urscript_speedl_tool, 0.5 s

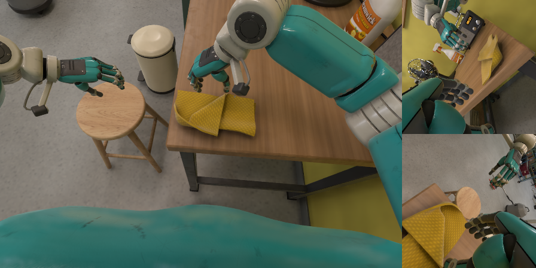R 21 305 234, 23 97 4, -95 21 23, 42, tips 10 5 82, 14 57 83, 3 57 82, -8 57 80, -18 57 73. L -189 335 254, 28 95 17, -93 31 -21, 42, tips 10 -5 82, 14 -57 83, 3 -57 83, -8 -57 80, -18 -58 72. Camera 414, 0 91 41, 100 0 0

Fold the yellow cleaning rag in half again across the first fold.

speedl(in_tool([-0.037, -0.166, 0.096, -0.22, 0.05, 0.11]), a=5) # right
rq_move(85) # right
set_thumb([0.000, 0.000, 0.000]) # right
set_index([0.000, 0.000, 0.000]) # right
set_middle([0.000, 0.000, 0.000]) # right
set_ring([0.000, 0.000, 0.000]) # right
set_little([0.000, 0.000, 0.000]) # right
speedl(in_tool([0.000, 0.000, 0.000, 0.00, 0.00, 0.00]), a=5) # left
rq_move(85) # left
set_thumb([0.000, 0.000, 0.000]) # left
set_index([0.000, 0.000, 0.000]) # left
set_middle([0.000, 0.000, 0.000]) # left
set_ring([0.000, 0.000, 0.000]) # left
set_little([0.000, 0.000, 0.000]) # left
